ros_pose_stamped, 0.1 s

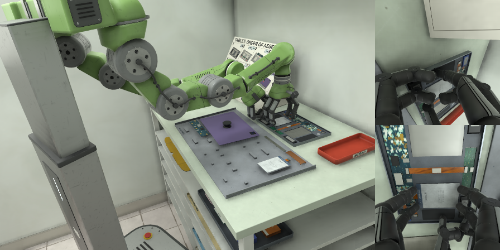R 616 -340 25, 0 0 -100, -91 41 0, 71, tips 18 -44 147, 18 44 147, -18 44 147, -18 -44 147. L 623 -280 17, 38 -42 -82, 72 -42 55, 0, tips 0 3 149, 18 -11 108, -18 -11 108, -18 11 108. Base. Camera -306 -848 540, 58 68 -45, 72 -68 -12
right_pose: {position: {x: 0.6159, y: -0.3399, z: 0.0246}, orientation: {x: 0.542, y: -0.841, z: 0.000, w: 0.003}}
right_gripper: {position: 0.0712}
right_thumb: {thumb_x: 0.0182, thumb_y: -0.0435, thumb_z: 0.1468}
right_index: {index_x: 0.0184, index_y: 0.0436, index_z: 0.1468}
right_middle: {middle_x: -0.0184, middle_y: 0.0435, middle_z: 0.1469}
right_ring: {ring_x: -0.0184, ring_y: -0.0439, ring_z: 0.1466}
left_pose: {position: {x: 0.6230, y: -0.2799, z: 0.0172}, orientation: {x: 0.839, y: 0.456, z: 0.072, w: 0.288}}
left_gripper: {position: 0.0000}
left_thumb: {thumb_x: 0.0004, thumb_y: 0.0034, thumb_z: 0.1485}
left_index: {index_x: 0.0184, index_y: -0.0111, index_z: 0.1085}
left_middle: {middle_x: -0.0184, middle_y: -0.0110, middle_z: 0.1082}
left_ring: {ring_x: -0.0184, ring_y: 0.0111, ring_z: 0.1081}
base: {forward: 0.0000, left: 0.0000, turn_left: 0.000}

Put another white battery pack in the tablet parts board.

right_pose: {position: {x: 0.6173, y: -0.3411, z: 0.0177}, orientation: {x: 0.542, y: -0.841, z: -0.001, w: 0.003}}
right_gripper: {position: 0.0713}
right_thumb: {thumb_x: 0.0182, thumb_y: -0.0439, thumb_z: 0.1468}
right_index: {index_x: 0.0184, index_y: 0.0439, index_z: 0.1469}
right_middle: {middle_x: -0.0184, middle_y: 0.0438, middle_z: 0.1469}
right_ring: {ring_x: -0.0184, ring_y: -0.0441, ring_z: 0.1466}
left_pose: {position: {x: 0.6215, y: -0.2792, z: -0.0017}, orientation: {x: 0.842, y: 0.459, z: 0.067, w: 0.276}}
left_thumb: {thumb_x: 0.0034, thumb_y: 0.0044, thumb_z: 0.1505}
left_index: {index_x: 0.0184, index_y: -0.0115, index_z: 0.1084}
left_middle: {middle_x: -0.0184, middle_y: -0.0108, middle_z: 0.1079}
left_ring: {ring_x: -0.0184, ring_y: 0.0107, ring_z: 0.1089}
base: {forward: 0.0001, left: 0.0002, turn_left: 0.000}
